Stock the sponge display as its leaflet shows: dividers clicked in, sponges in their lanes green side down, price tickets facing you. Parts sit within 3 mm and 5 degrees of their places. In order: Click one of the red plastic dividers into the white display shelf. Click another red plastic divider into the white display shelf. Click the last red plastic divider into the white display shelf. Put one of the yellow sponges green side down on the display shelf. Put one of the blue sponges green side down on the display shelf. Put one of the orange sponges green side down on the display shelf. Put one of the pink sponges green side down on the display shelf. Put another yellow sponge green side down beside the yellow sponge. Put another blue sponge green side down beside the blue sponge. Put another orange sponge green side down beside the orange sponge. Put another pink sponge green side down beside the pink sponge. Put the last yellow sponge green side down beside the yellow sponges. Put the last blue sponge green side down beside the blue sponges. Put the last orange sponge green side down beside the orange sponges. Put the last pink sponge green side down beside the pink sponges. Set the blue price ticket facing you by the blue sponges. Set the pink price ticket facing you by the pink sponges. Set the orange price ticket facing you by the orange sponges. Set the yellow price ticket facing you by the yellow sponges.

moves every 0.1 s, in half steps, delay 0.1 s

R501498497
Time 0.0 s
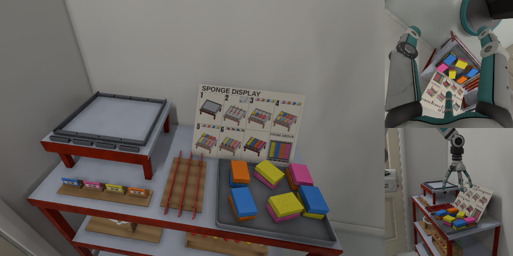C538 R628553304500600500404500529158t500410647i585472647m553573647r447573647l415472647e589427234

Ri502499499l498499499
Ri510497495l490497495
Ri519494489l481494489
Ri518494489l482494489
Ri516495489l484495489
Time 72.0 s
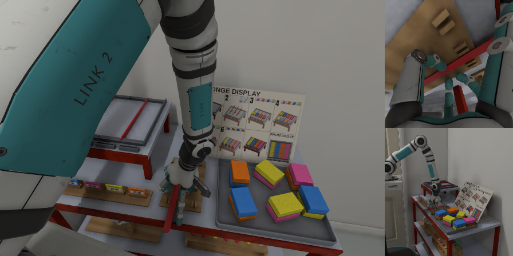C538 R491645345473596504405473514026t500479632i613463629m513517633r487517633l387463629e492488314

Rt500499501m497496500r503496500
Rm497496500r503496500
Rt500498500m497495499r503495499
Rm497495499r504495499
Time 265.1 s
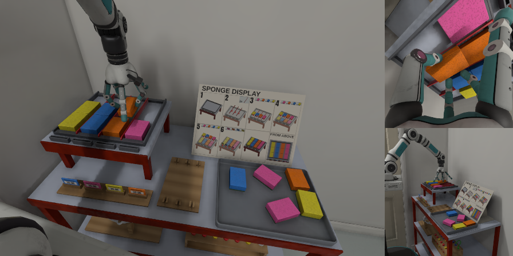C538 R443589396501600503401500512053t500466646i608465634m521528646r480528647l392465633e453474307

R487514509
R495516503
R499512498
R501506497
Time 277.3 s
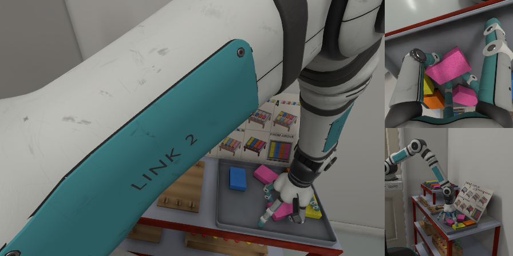C538 R579640329505600502475500597053t500465646i594470643m520528646r479528646l400467640e523497293

R497490499i495501502r503495499
R497484499
R499476498
R499466498
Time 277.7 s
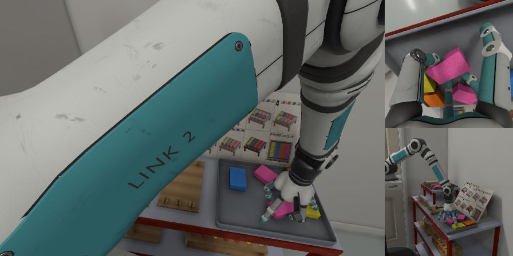C538 R579638329505600502475499597051t500466646i589471645m520527646r480527646l403469642e523496293

R500460500
R494454502
R489446505500498500500
R475448512498492501500
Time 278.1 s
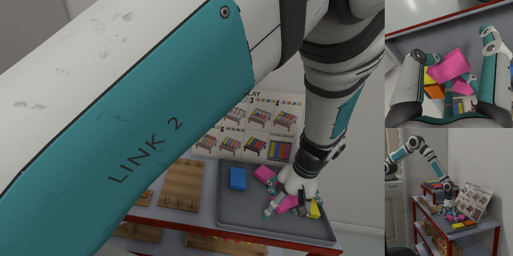C538 R578628329505600502475499597050t500467646i589471645m519526645r480527646l403469642e518489290

R460452522498484501500
R444458528500480500500
R437462533500478500500
R436466534500478500500
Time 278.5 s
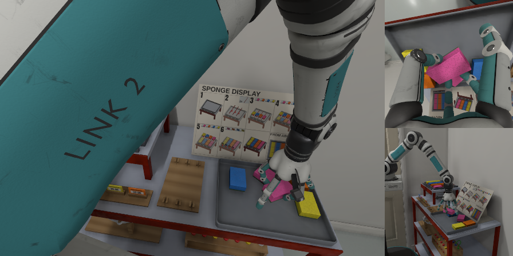C538 R567619335504600502462500592049t500467646i589471645m519526645r480526646l403469642e510481291

R437466535501478502500
R437466535499478503500
R436466534498478501500
R436466534500478500500t500505499m498498500r503497499
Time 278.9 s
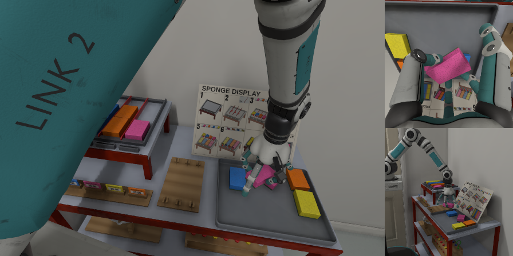C538 R554612343504600502447500585049t500467646i589471645m519526645r480526646l403469642e501476292

R434466535501476502500
R434466535499476503500
R436466534499478503500m497496499r503495499
R437466535501478502500t500505498
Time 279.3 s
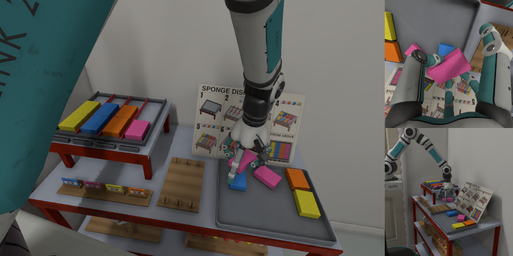C538 R540605351503600502433500574048t500468646i589471645m519526646r481526646l403469642e492471292

R437466535500478500500
R436468534498478501500t500504499i501500500m498497499r502497499l496499497
R434470535499478503500t500502500i504499499m499498500r502498499l495498496
R434472535501478502500t500501500i507498497m499499500r501499499l493498495
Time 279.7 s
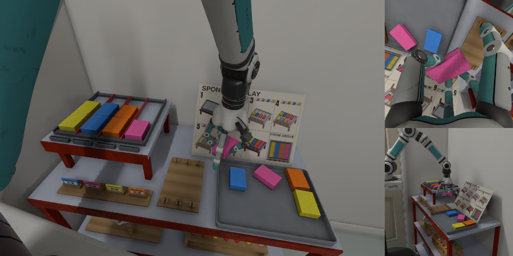C538 R528599358502600502423500564047t500468646i590471645m518526646r481526647l403469642e486468292

R434472535501478502500t500501500i508497495l492497494
R435474536498480501500t500501500i509497494m500500499l491497493
R435478539498482501500i509497494l492497493
R434482538501482502500i508498495r500499500l492498494
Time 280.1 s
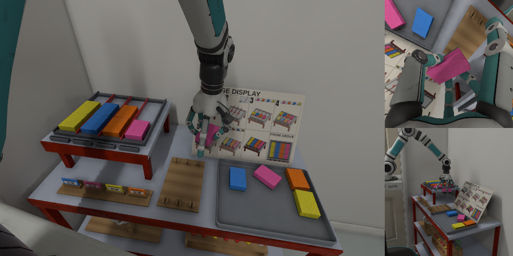C538 R513594366502600502414501551048t500468647i599468640m519526646r481526646l399467639e479466293

R434484535501482502500t500500499i506498496m500500501r500500501l492498494
R433484533501482502500i505499497l493498494
R433488536500484500500i504499497
R431490537500486500500t500501500r501499499l497499497
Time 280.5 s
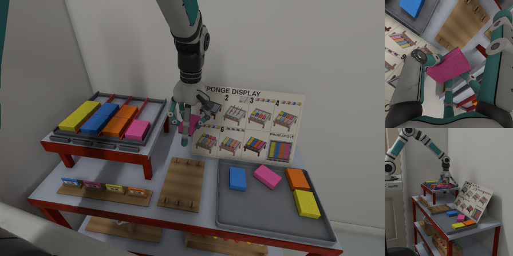C538 R499590374501600502408500539049t500467646i607465634m519526647r481526647l393465634e474466295

R431492537499486503500i502499498
R431494537499486503500
R432496539501486502500l496498496
R433496536500486500500
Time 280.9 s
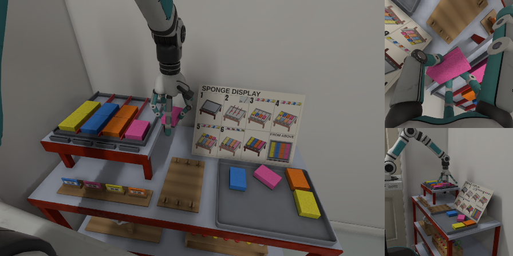C538 R481589384500600502404500528049t500467646i609464632m519526647r481526646l393465635e467468300

R436496534500488500500
R442498532501490502500
R449498527501490502500
R454498524501490502500i501500499l496499496
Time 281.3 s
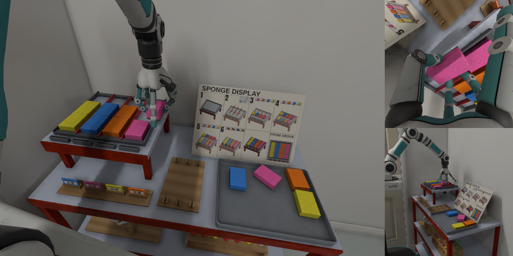C538 R468589391500600501402500520049t500467646i610464632m519526647r481526646l393465634e463471304

R457498522501492502500
R465500519500492500500
R471506515500494500500
R480510509501496502500
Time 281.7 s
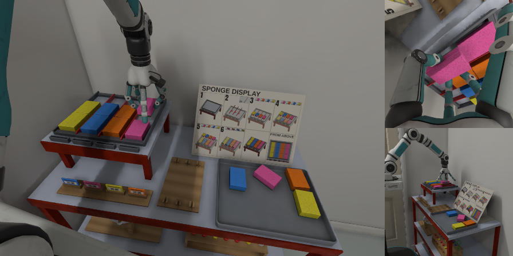C538 R461589395500600501401500515049t500467646i610464631m519526647r481526646l393465634e460473307

R489516502
R500514500
R502508499
R503504498
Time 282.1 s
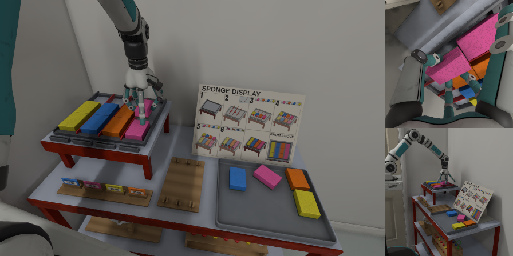C538 R459593397500600501401499513049t500467646i611464631m519526647r481526646l393465634e459475309

hold
hold
R501498497
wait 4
R502498496
R504498495
hold
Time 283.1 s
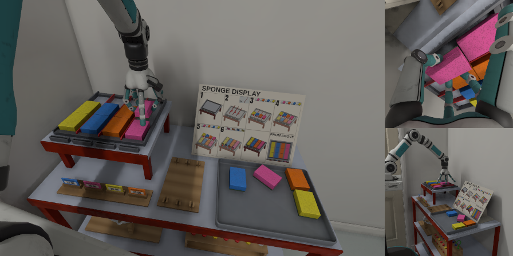C538 R459593396500600502401499513049t500467646i611464631m519526647r481526646l393465634e459475309

hold
hold
R502498499
R501498502
R501500502500502500500
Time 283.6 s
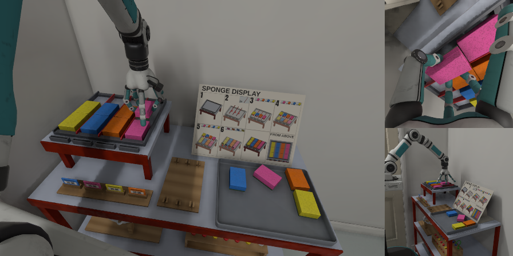C538 R459593397500600502401499513049t500467646i611464631m519526647r481526646l393465634e459475310

R500504500
R501508497
R501512497
R501514497
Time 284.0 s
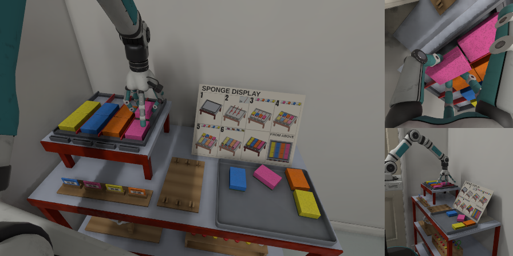C538 R459595397500600501401499514049t500467646i611464631m519526647r481526646l393465634e459476311

R502516499
R502514499
R501512497
R501506497
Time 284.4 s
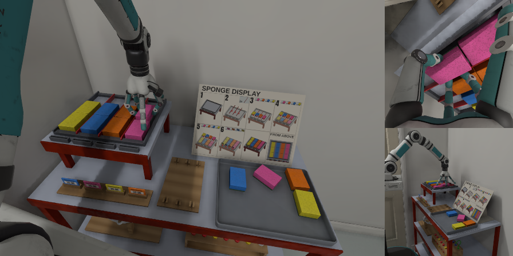C538 R459599397500600501401499514049t500467646i611464631m519526647r481526646l393465634e459478312

R502504496
hold
hold
hold
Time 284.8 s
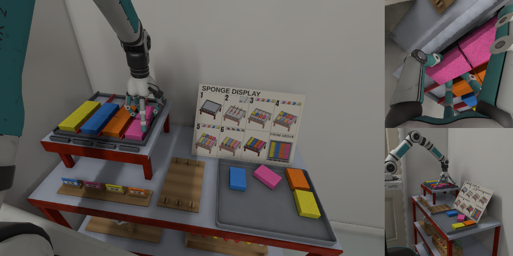C538 R459600397500600501401499514049t500467646i611464631m519526647r481526646l393465635e459478313

Rl498499498
Rt500501500r500499500l499500500
Rt500499500m500501500r500501500
Rm501501500r499501500l499500499
Rt500498500m501502500r499502500l500500501
Rt500498500m502502500l499500500
Rt500495500m503504500r497504500
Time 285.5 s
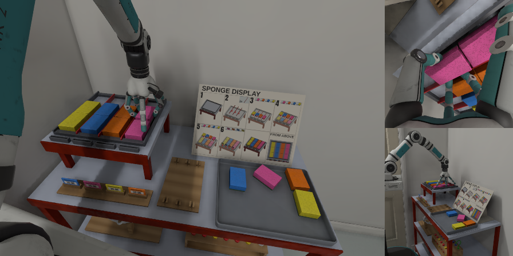C538 R459600397500600501401499514052t500465647i611464631m520528647r480528647l393465634e459478313

Rt500492500i501500499m505507500r495506500l497499498
Rt500492500i502499499m505507500r495506500l496498496
Rt500495500l496498496
Rm503504500l497499497
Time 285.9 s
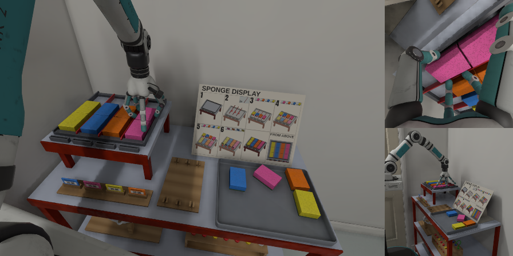C538 R459600397500600501401499514068t500457647i613463629m524534647r476534647l391464633e459478313

Rr499501500
Ri501500498m502502500
Rl496499496
Ri503499497m501501500
hold
